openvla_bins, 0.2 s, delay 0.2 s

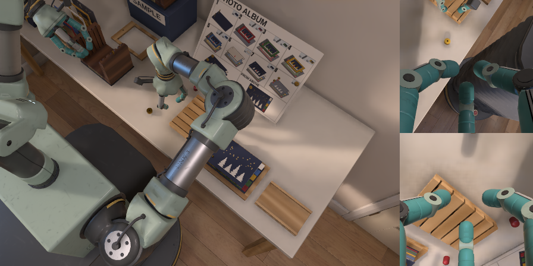R -103 -115 1048, -2 42 91, 45 -81 39, 39, tips 0 -28 147, 24 14 147, -24 14 147. L -344 -246 902, 65 60 47, 27 40 -88, 19, tips 0 18 147, 15 -9 147, -15 -9 147. Base. Camera 1802, 2 -42 -91

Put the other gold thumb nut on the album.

114 129 133 128 128 128 71 128 128 128 128 128 128 128 128 128 128 128 128 128 128 128 35 128 128 128 128 128 128 128 128 128 128 128 128
